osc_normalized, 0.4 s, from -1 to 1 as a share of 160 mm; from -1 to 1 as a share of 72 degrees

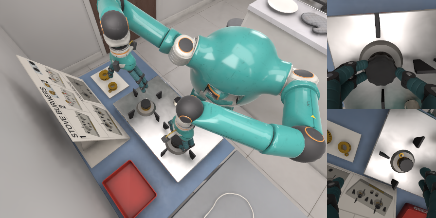R 332 -376 196, 0 0 -100, 0 100 0, 126, tips 0 -75 146, 12 74 147, -12 74 147. L 435 -115 101, 0 0 -100, -55 -84 0, 45, tips 0 31 145, 12 -30 146, -12 -31 146. Base. Camera 664 -113 721, -46 -15 -88, -38 92 4

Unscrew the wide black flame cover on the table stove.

[0.000, 0.000, 0.000, 0.000, 0.000, 0.000, -1.00, 0.000, 0.000, 0.000, 0.000, 0.000, 0.000, 0.000, 0.000, 0.000, 0.002, 0.000, -0.002, -0.001, -0.001, 0.660, 0.52, 0.000, 0.000, 0.000, 0.000, 0.000, 0.000, 0.000, 0.000, 0.000, 0.000, 0.000, 0.000]
